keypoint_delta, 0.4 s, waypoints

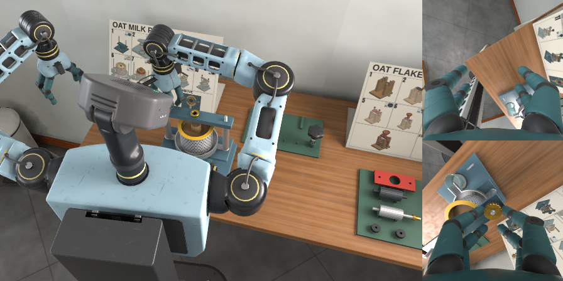R -141 835 776, 0 100 0, -63 0 78, 25, tips 18 -20 132, 19 21 132, -19 16 131, -19 -17 131. L -456 813 814, 0 100 0, 71 0 70, 84, tips 18 50 131, 19 -50 131, -19 -50 131, -19 50 131. Base. Camera 1083, -1 80 60, 100 2 0

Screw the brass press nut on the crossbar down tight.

R504500488471500508529500492t500518492i500470485m500477487r500523487 L501500501496500495503499502t500500500i500500500m500499500r500500499 B500499500
